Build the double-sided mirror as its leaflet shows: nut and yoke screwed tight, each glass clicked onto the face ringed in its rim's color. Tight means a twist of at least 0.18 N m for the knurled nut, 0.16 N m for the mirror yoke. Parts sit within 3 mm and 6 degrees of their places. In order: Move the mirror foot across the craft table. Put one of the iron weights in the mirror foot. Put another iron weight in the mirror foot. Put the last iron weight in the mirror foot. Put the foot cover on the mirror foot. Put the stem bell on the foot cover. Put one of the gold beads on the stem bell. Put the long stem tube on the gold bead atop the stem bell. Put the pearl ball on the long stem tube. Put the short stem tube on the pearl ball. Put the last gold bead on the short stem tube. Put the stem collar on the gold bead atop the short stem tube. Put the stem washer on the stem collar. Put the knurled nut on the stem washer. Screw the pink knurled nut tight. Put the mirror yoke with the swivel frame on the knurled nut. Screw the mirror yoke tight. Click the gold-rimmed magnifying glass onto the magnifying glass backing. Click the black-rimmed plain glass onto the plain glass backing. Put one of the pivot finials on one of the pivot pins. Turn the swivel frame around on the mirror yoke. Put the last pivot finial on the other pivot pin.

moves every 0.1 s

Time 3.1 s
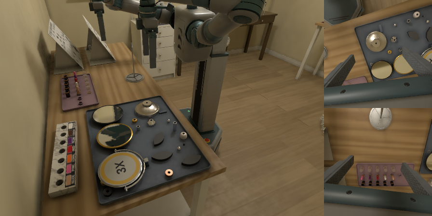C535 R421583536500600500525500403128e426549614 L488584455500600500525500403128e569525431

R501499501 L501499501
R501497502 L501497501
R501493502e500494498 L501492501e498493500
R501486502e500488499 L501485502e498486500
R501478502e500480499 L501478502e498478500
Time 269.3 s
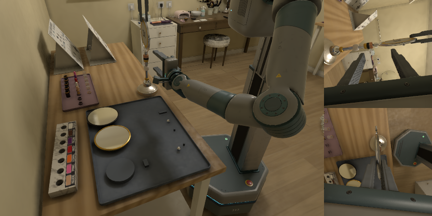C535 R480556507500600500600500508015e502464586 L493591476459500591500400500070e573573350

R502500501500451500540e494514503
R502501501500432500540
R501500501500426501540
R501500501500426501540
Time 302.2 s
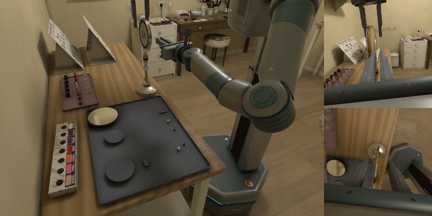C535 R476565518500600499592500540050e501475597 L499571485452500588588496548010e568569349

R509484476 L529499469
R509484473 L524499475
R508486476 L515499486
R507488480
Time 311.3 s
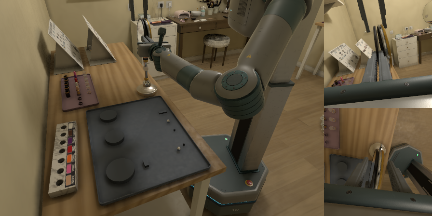C535 R474558517500600500592500540052e502472596 L481571491468500595594507532005e549563356

R504523501
R504521501
R503514501
R502507501500500500503
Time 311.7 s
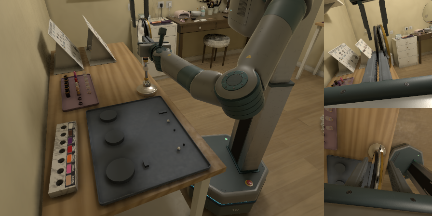C535 R474565518500600500591500540052e501475596 L481571491468500595595507532005e549563356

hold
R501499500500500500495
R501499500
hold
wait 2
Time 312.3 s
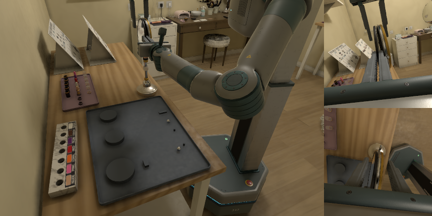C535 R474565518500600500591500540051e500476596 L481571491468500595595507532005e549563356

R502499500500501501486
R502499500500501501460
R502499500500501501464
R502499501501500500500
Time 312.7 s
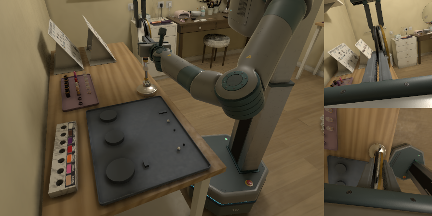C535 R475565518499600500592501539022e501476596 L481571491468500595595505532005e549563356

hold
R501499500500499499500
hold
L499499499499500501515
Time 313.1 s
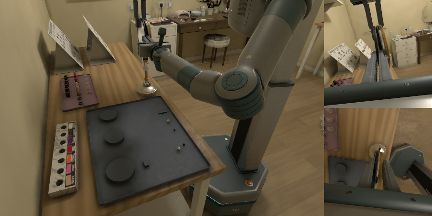C535 R474565518499600500592501539021e501476596 L481571491468500595595506532005e549563356

L500499499500500501505
R501499500 L501499500500500501500
hold
L501499500
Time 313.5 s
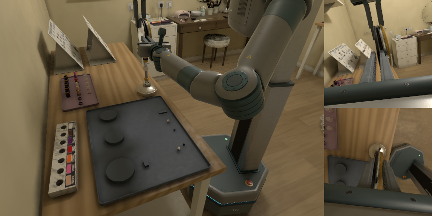C535 R474565517499600500592501540022e501476596 L481571491468500595595506532011e549563356

L502499497
L503499493
L503499489
L504499486
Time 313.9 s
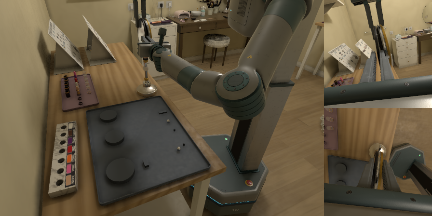C535 R474565517499600499592501539022e501476596 L481571490468500595595506532011e550563356

L505499485
L505500485
L503500489
R501499501501500500500
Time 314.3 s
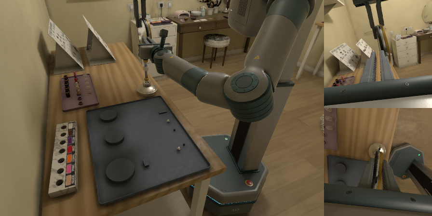C535 R475565517500600500592500540020e501476596 L482571485468500595595506532010e554562353

hold
hold
hold
hold
R501499501500500501530 L501499498
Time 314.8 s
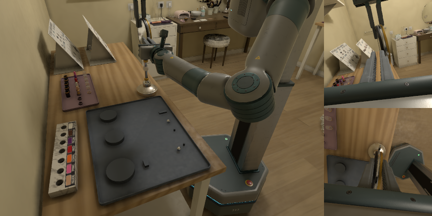C535 R475565517500600500592500540020e501476596 L482571485468500595595506532010e554562353

L502499488
R501498500 L503499475e513490486
R504494492 L503499462e521488481
R508489484 L504499456
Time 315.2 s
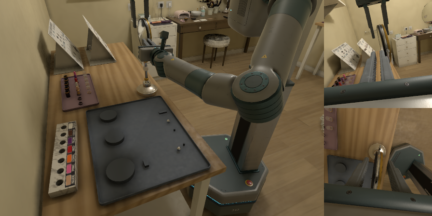C535 R475565517500600500592501540050e501476596 L483571478468500595595507532010e558560349

R511486477 L504499458
R512485475 L504499466
R511486477 L503498480
R509487482e498488481
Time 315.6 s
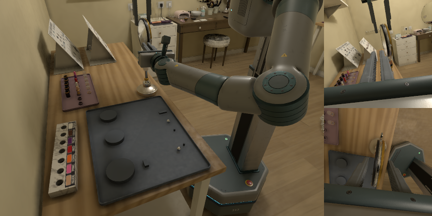C535 R478560509499600500592501540050e499472589 L484571465468500595595506532010e566557343

R506491489e499492488
hold
hold
L501499501
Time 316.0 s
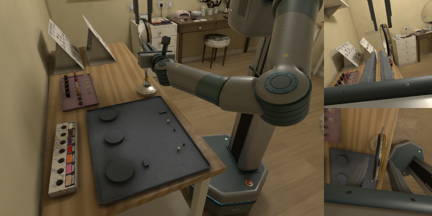C535 R479558506499600500592501540050e499470586 L484571465468500595595506532010e566557343

hold
hold
L506511496
L511525490498499499503
L515542484489493496500
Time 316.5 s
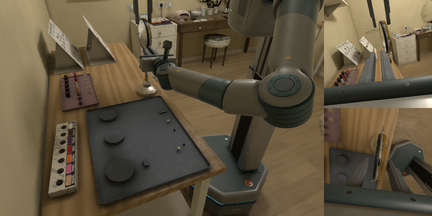C535 R479558506499600500592501540050e499470586 L486576463467501595594506532013e568558343

L516550481481487492503
L515544482478485491500
L511534485481486491500
L508525488483488491500
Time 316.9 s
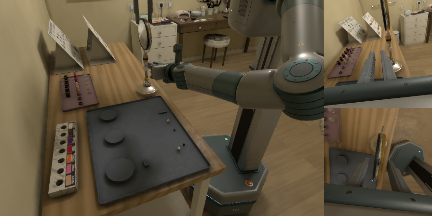C535 R480558506499600500592501540050e499470586 L490590457454526585588506546016e572548337

L506523489485488491504
L506524488483487490500e469453500
L508527486482486487500e466455504
R502499501 L511529485479485485503e461460510
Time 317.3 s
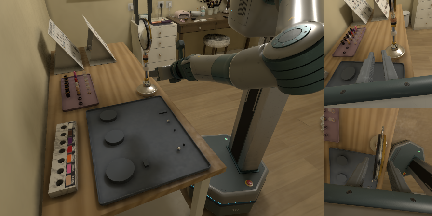C535 R479558506499600500592500540050e499470586 L492599453446546570581505559023e563533336

L513533482477483481500e453462518
L514538480475480477503
L516540477475478473500e444477532
L519541477476477470500e443484538
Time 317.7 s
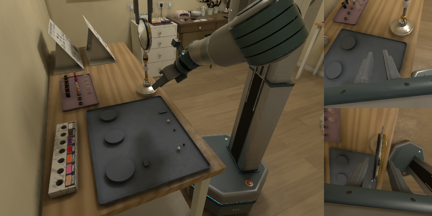C535 R480558506499600500592501540050e499469586 L496611446449576541566503575026e547522343

L523540477477476468500e444486540
L524540478479476467500e448493542
L525542479482476467500e458504538
L526544481485477466500e466512535
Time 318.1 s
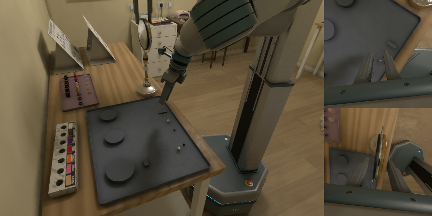C535 R479558506499600500592501540050e499469586 L504626437476596510543501590026e531520355

L523544486489481471500e473517531
L518542491493486478500e480518525
L511538495496491487500
L506532498
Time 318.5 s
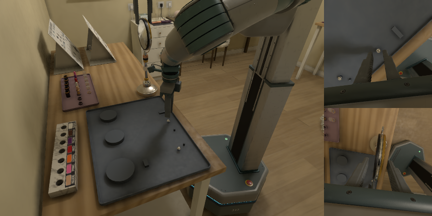C535 R479558506499600500592501540050e499469586 L509640434500600500528500596026e524526363

L502521500
hold
hold
hold
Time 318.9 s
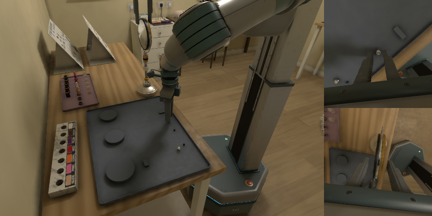C535 R480558506499600500592501540050e499469586 L509644434501600500527500596026e523529365

L501505501
L500511502500500501500
L500516502
L500516502
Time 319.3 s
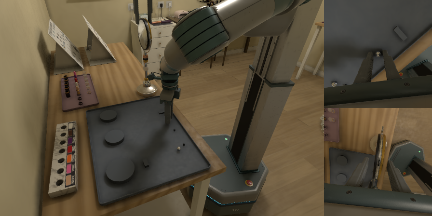C535 R480558506499600500592501540050e499469586 L509648434500600500527500596026e523532366

L500511501500500501500
hold
hold
hold
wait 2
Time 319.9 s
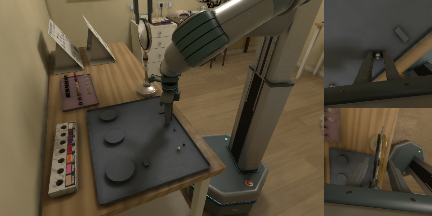C535 R480558506499600500592501540050e499469586 L509650434499600500527500596026e523534366

hold
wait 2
L500499500500500500474
hold
hold
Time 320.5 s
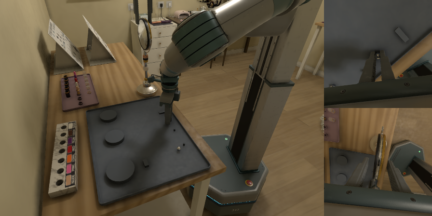C535 R480558506499600500592501540050e499469586 L509650434499600500527500596012e523534366

hold
R502499501500500499484 L501491500
L502478501
R502499501501500499500 L500461502502503505500
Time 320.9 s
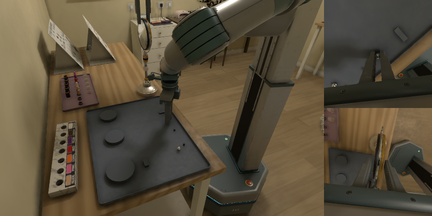C535 R480558506500600500592500540034e499470587 L509646434499600500528500596012e523532366

L497447505504508513500
R502499500500500500466 L492439509508513522500
L489436516512517529500
R502499500 L487438523516519532500
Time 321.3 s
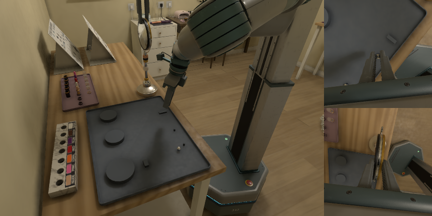C535 R480558506500600501592499540020e499469586 L506626438475596512542500591012e530524356

L484441528519521534500
R502499500500500500500 L483444532522522534500
L484446533524522533500
L488444534526522531500
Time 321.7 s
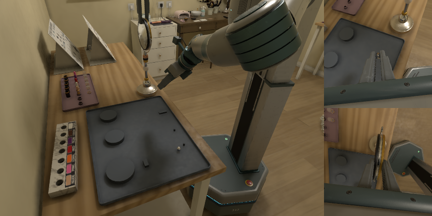C535 R480558506500600501592500540020e499469586 L500608448448574543563499577012e547525343

L493441534528522530500
L497444532527520526500
L499452526524517521500
L500461522520514516500
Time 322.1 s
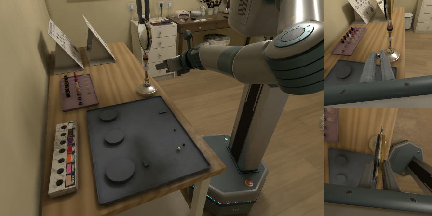C535 R480558506500600501592500540020e499469586 L498589458444541572579499561012e564532336

L499466519518513514500
L498468521517512512500
L497469522517511511500
L496470525517510510500
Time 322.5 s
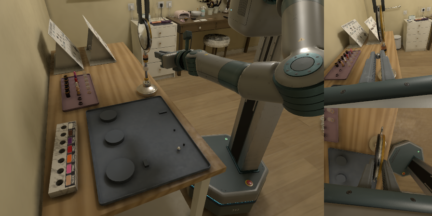C535 R480558506500600501592500540020e499469586 L497579466452518586587500549012e571545336

L494472525517510509500
L491476530514508507500
L489482534511505505500
L488489535
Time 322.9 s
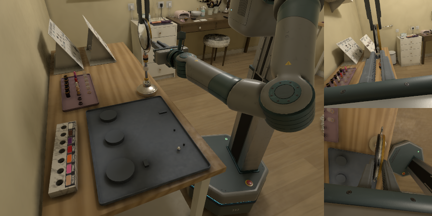C535 R480558506500600501592500540020e499469586 L493571476459501591591500541012e571562344

L489495531503501501500
L493497520
L497499510
hold
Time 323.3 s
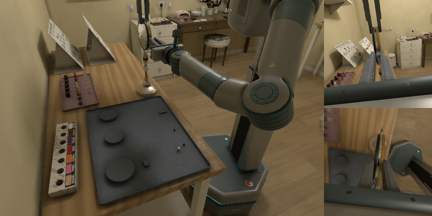C535 R480558506500600501592500540020e499469586 L490570482459499591591500541012e564566349

hold
hold
hold
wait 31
L499500503
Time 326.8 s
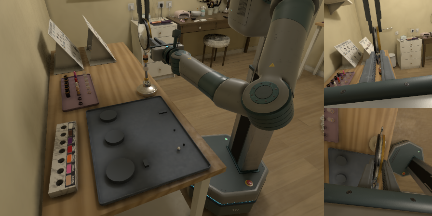C535 R480558506500600501592500540020e499469586 L490570482459499591591500541012e564566349

L498501504
L498500504
hold
L501499502
